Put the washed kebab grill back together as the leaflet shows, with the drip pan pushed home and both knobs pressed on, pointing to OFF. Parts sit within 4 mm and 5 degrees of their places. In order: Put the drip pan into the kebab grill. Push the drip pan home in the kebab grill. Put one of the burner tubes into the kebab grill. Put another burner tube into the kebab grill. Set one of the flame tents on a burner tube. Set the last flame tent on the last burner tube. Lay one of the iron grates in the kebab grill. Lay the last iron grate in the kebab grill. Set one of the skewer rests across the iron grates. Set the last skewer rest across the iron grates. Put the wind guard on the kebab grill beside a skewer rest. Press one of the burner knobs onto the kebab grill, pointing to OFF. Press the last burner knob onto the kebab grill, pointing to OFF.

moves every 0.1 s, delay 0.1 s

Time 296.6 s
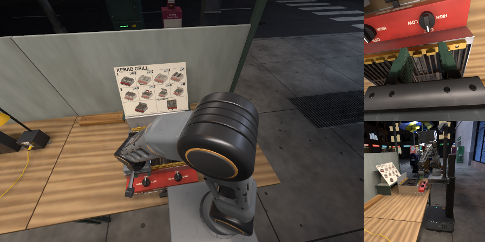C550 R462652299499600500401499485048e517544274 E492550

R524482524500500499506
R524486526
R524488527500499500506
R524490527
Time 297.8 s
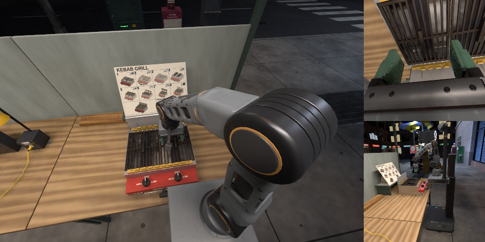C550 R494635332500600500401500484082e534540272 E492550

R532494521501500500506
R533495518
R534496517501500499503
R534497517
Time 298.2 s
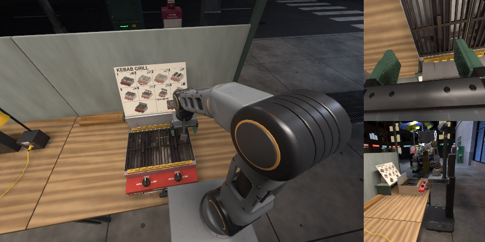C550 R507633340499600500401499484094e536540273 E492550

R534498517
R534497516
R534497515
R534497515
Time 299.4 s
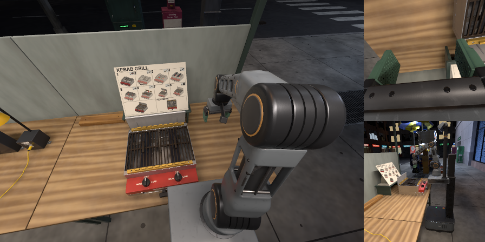C550 R545630357500600501401500484094e541541281 E492550

R501500501
hold
hold
hold
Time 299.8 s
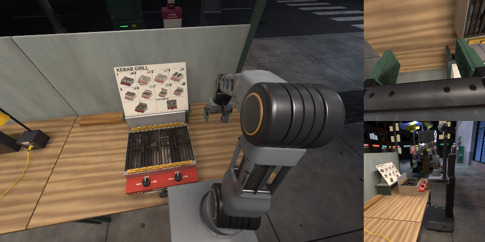C550 R545629358500600501401500484094e541542282 E492550

hold
hold
hold
hold
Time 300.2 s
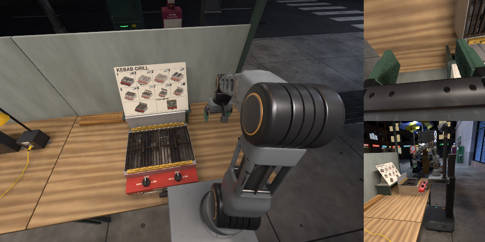C550 R545629358500600501401500484094e541542281 E492550

done
